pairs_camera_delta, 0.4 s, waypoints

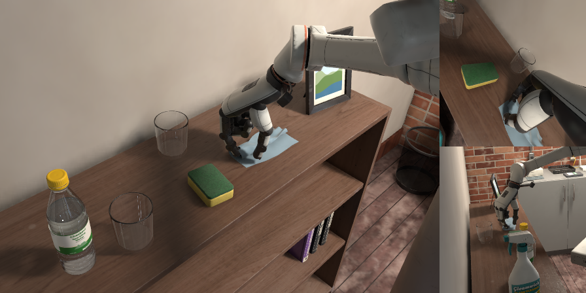R 64 8 1045, 10 81 58, -93 -14 35, 15, tips 22 40 177, 25 91 178, 6 62 105, -14 57 94, -31 55 85. Camera 1631, 3 -79 -62

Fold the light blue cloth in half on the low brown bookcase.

position x=+9 y=-2 z=-2 rotation rx=+0.0 ry=+0.1 rz=+0.0 grip=+1 thumb thumb_x=+0 thumb_y=+0 thumb_z=+0 index index_x=-1 index_y=+1 index_z=+0 middle middle_x=+1 middle_y=+0 middle_z=+0 ring ring_x=+0 ring_y=+0 ring_z=+0 little little_x=+0 little_y=+0 little_z=+0
